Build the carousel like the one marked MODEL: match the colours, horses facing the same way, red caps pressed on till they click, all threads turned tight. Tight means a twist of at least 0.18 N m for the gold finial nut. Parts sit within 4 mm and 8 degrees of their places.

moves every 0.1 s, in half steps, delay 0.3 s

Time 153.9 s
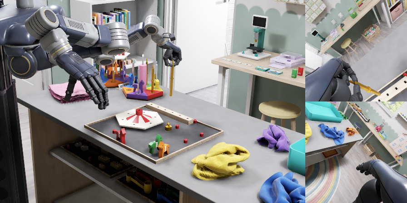C521 R453605537502600500593498463096t515488623i521606624m504606625r487607622l472604602e473579601 L521639745501600501422501437000t518464606i519445608m507456564r490459558l479459553e448631758

L447456579500514500500e428492543
L447456579500512498500e428492537
L447454579502512498500e428486535
L447456577502514500500
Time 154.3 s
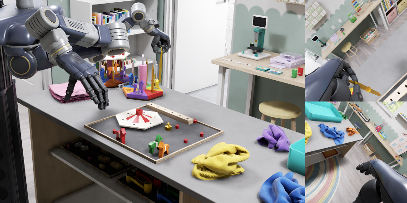C521 R453605537502600500593498463096t515488623i521606624m504606625r487607622l472604602e473579601 L508628763502600502416503446000t518464606i519445608m507456564r490458557l478459552e436630767

L447456577500514500500
L447456579500514498500
L447458581500514498500
L445466583500514498500
